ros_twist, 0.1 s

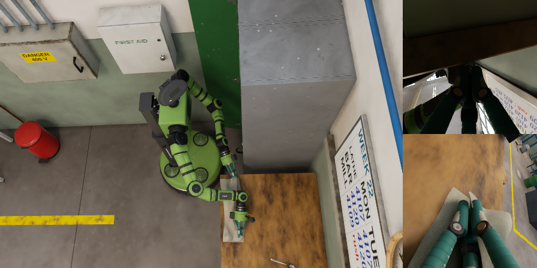R 411 -726 24, -10 -92 -38, -21 -35 91, 5. L 393 -376 25, 33 -90 -28, 87 41 -28, 5. Camera 445 -985 2159, -11 39 -91, 99 1 -12

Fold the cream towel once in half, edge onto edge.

right_twist: {linear: {x: -0.058, y: 0.002, z: 0.072}, angular: {x: -0.06, y: -0.46, z: -0.18}}
right_gripper: {position: 0.000}
left_twist: {linear: {x: -0.050, y: 0.000, z: 0.062}, angular: {x: 0.16, y: -0.36, z: -0.14}}
left_gripper: {position: 0.000}
